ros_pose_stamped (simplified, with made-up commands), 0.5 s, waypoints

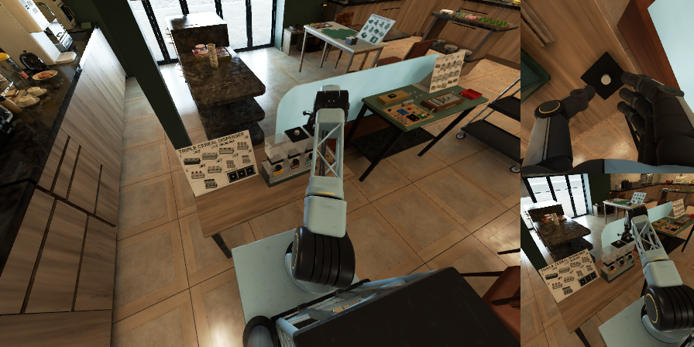R 854 -466 108, 10 6 -99, 85 -53 5, 42, tips 0 -33 176, 30 32 178, 0 32 178, -30 31 178. Base. Camera 11 181 937, 57 -18 -80, -30 -96 0
pose: {position: {x: 0.8538, y: -0.4660, z: 0.1081}, orientation: {x: -0.873, y: -0.485, z: -0.058, w: 0.001}}
gripper: {position: 0.0419}
thumb: {thumb_x: 0.0000, thumb_y: -0.0335, thumb_z: 0.1760}
index: {index_x: 0.0303, index_y: 0.0318, index_z: 0.1782}
middle: {middle_x: 0.0000, middle_y: 0.0317, middle_z: 0.1784}
ring: {ring_x: -0.0303, ring_y: 0.0313, ring_z: 0.1784}
base: {forward: 0.0000, left: 0.0000, turn_left: 0.000}

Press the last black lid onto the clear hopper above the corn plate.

pose: {position: {x: 0.8549, y: -0.4623, z: 0.0390}, orientation: {x: -0.873, y: -0.485, z: -0.058, w: 0.001}}
gripper: {position: 0.0416}
thumb: {thumb_x: 0.0000, thumb_y: -0.0329, thumb_z: 0.1763}
index: {index_x: 0.0303, index_y: 0.0319, index_z: 0.1781}
middle: {middle_x: 0.0000, middle_y: 0.0318, middle_z: 0.1783}
ring: {ring_x: -0.0303, ring_y: 0.0319, ring_z: 0.1787}
base: {forward: -0.0001, left: 0.0000, turn_left: 0.000}
